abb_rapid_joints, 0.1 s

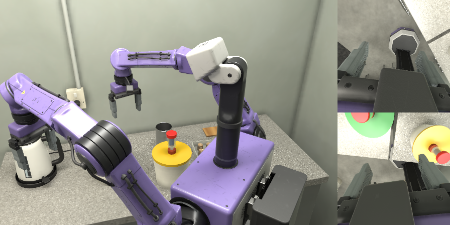R joints 159 -9 8 76 35 -98 65, 531 -137 371, 0 0 -100, -42 -91 0, 92. L joints 160 13 13 74 18 -109 43, 525 263 417, 0 0 -100, 0 -100 0, 94. Torso joints 798. Base. Camera -204 652 977, 48 -72 -50, -83 -55 -2
T_ROB_R: MoveAbsJ [158.9,-8.6,8.3,76.3,34.7,-97.5,64.7], vmax, fine, tool0;
T_ROB_R: g_MoveTo 92.1;
T_ROB_L: MoveAbsJ [160.4,13.0,13.1,73.8,18.4,-108.6,43.5], vmax, fine, tool0;
T_ROB_L: g_MoveTo 94.0;
Set_torso [798.0];
Set_base [0.0,0.0,0.0];

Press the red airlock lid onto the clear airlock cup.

T_ROB_R: MoveAbsJ [161.8,-8.3,8.7,80.2,34.6,-96.9,64.3], vmax, fine, tool0;
T_ROB_L: MoveAbsJ [160.3,13.0,13.1,73.7,18.4,-108.5,43.4], vmax, fine, tool0;
